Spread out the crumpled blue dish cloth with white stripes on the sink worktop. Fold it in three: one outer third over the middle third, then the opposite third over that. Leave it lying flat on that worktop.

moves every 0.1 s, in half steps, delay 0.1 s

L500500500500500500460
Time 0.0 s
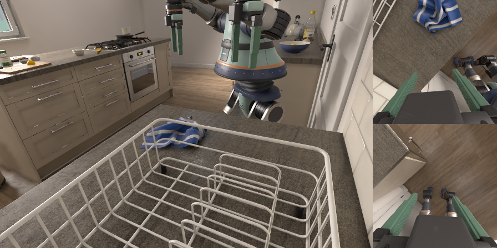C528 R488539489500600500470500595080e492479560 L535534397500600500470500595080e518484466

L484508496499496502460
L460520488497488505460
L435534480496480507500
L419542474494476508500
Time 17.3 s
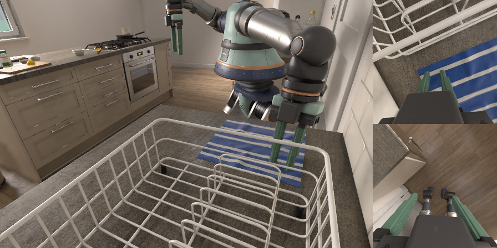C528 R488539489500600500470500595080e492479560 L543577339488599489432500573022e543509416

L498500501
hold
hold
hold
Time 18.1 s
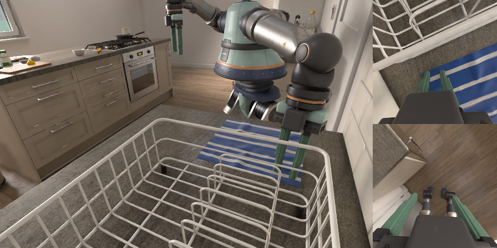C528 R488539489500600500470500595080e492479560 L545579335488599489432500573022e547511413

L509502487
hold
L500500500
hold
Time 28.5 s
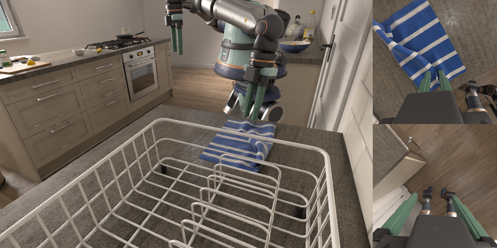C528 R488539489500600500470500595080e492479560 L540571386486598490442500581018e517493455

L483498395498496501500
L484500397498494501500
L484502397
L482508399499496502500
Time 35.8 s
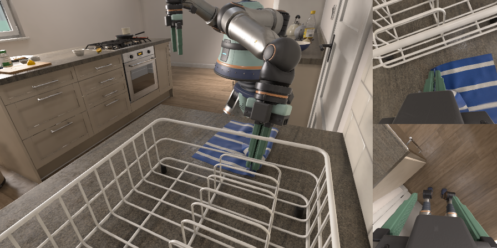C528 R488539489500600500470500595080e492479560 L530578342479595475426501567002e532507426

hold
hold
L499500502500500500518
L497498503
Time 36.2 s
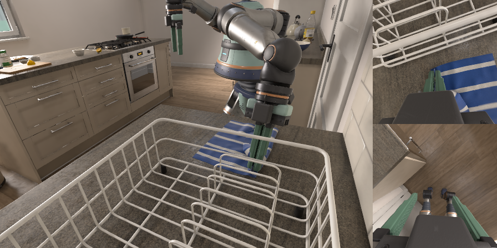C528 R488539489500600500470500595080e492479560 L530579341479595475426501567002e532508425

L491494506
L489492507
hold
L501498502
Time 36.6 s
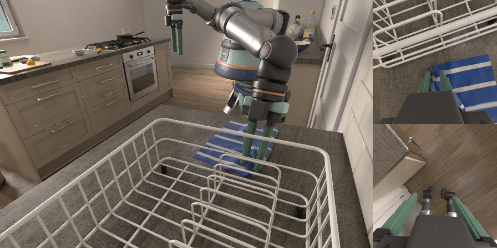C528 R488539489500600500470500595080e492479560 L528577343479595475426501567020e531507427

hold
hold
L496506493503494497492
L495512489505490495500
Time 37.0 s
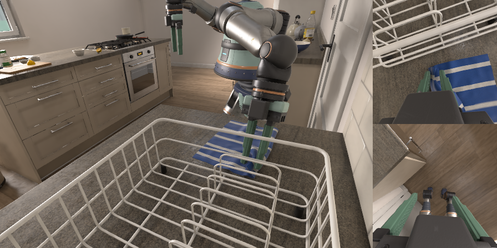C528 R488539489500600500470500595080e492479560 L528577343479595475425501566020e531507427

L498510492503492497500
hold
hold
hold
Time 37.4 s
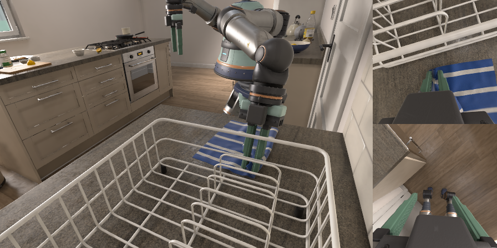C528 R488539489500600500470500595080e492479560 L528579341482596477422501563012e532509425

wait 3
L500508500
L500514500
L499512498
L500506500
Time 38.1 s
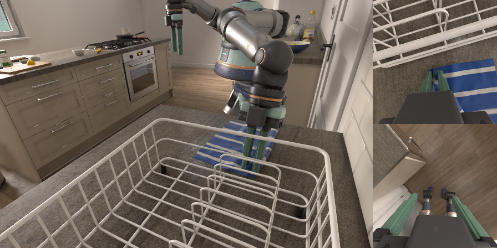C528 R488539489500600500470500595080e492479560 L528580341482596476422501563012e532510425

hold
hold
hold
L500504500
hold
L500506500
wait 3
L496504501502496499540
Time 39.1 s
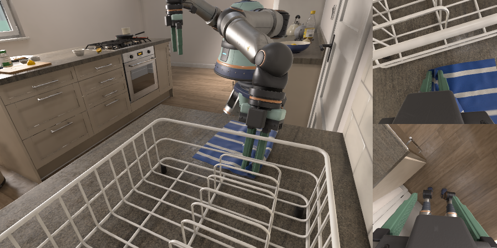C528 R488539489500600500470500595080e492479560 L528581341482595476422501563012e532510425

L487504505502490499540
L481504507500488500540
L482504509500488500540
L483504506500488500535
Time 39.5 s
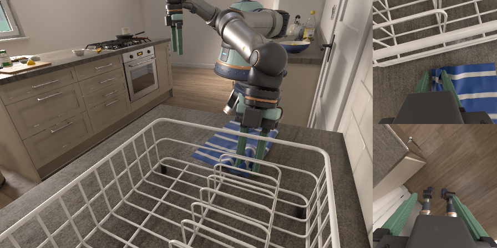C528 R488539489500600500470500595080e492479560 L526581342483596476419501558031e530510427

L485504504499488498500
L486504504499490498500
L490504503500494500500
L494506502502496499500
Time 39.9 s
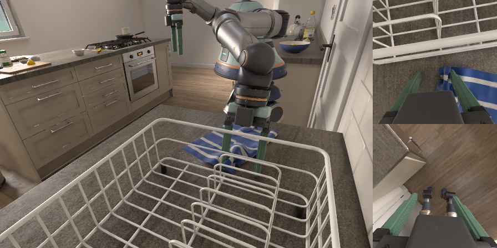C528 R488539489500600500470500595080e492479560 L523581343486596474414501551066e528511429

hold
hold
L498504501
hold
L500504500500502500462
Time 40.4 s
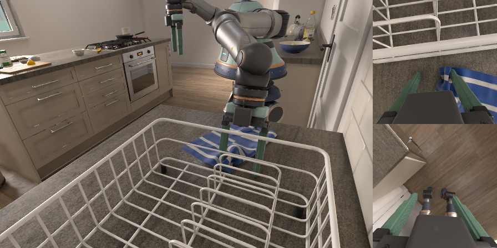C528 R488539489500600500470500595080e492479560 L522581343486596475413501550066e528511429

L506504498500504500500
L514504496499508498500
L519504495499510498500
L523504494500512500500
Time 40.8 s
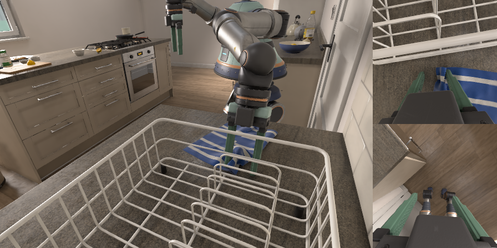C528 R488539489500600500470500595080e492479560 L523581343485596475416501554043e529511428

L524504496500512500500
L522504496499510498500
L517504495499508498500
L514500496
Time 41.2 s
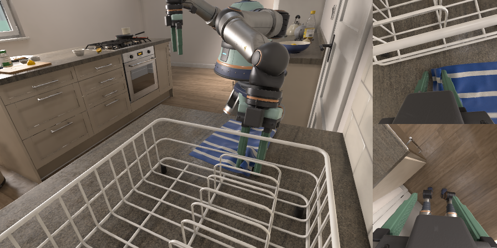C528 R488539489500600500470500595080e492479560 L528581342483596476420501560028e531510426

L508490498500502500500
L501480502
L489474507
L487480507
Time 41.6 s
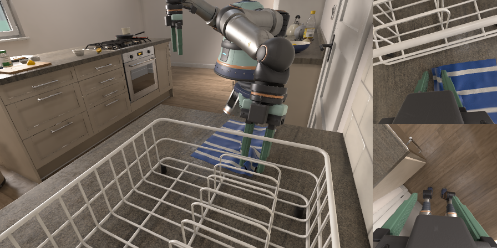C528 R488539489500600500470500595080e492479560 L529578342483596476421501561028e531509426

L493490504
hold
hold
hold
L494506500500504500472
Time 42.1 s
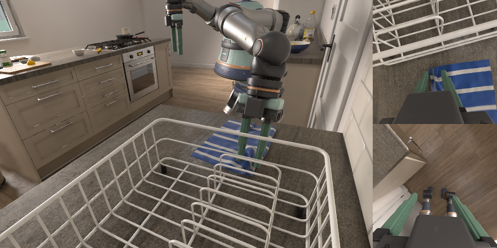C528 R488539489500600500470500595080e492479560 L527576343483596476421501561028e530507427

L488510501500508500500
L490508501
L494502500500502500500
hold
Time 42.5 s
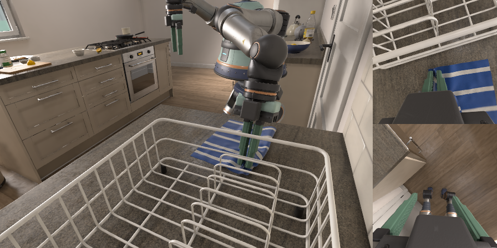C528 R488539489500600500470500595080e492479560 L525577343482596477423501564003e530508427

hold
hold
L496498501507500513500
L492494502514500523500
L490494503516500529500
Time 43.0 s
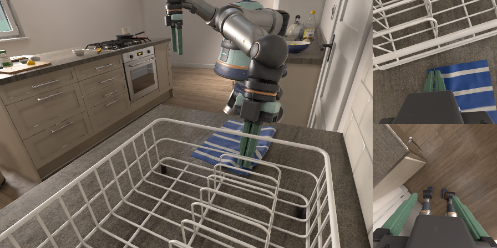C528 R488539489500600500470500595080e492479560 L525577343479595479423497564002e531508426

L489496505516500531500
L488496503516500531500
L490498501516498529500
L490502501516498529500
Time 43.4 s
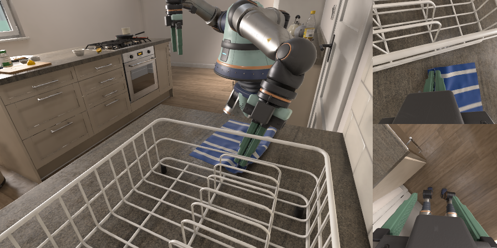C528 R488539489500600500470500595080e492479560 L523576344458590490427473562002e540506419

L490506501516498529500
L496512499508500514500
L501516498498500499500
L501514498490500486500
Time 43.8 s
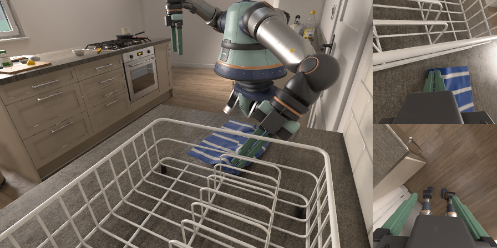C528 R488539489500600500470500595080e492479560 L521578344443582498432455558002e548508413

L503508497486500479500
L504504499490500484500
L502500499
hold
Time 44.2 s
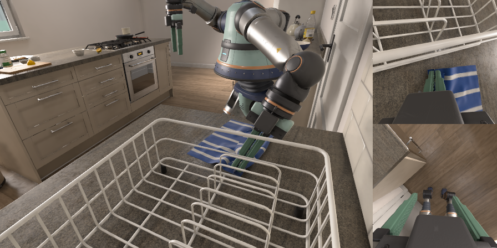C528 R488539489500600500470500595080e492479560 L521580343453588492428467561002e542508417

hold
L505500497495496487500
L509500494489490474500
L509500496488488470500
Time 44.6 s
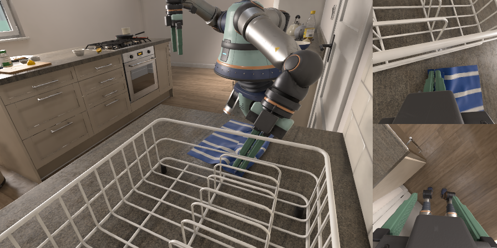C528 R488539489500600500470500595080e492479560 L522579343456589490426471561002e541508418

L511500493488486470500
L513500493488486470500
L511498493489486474500
L505498497492492486500
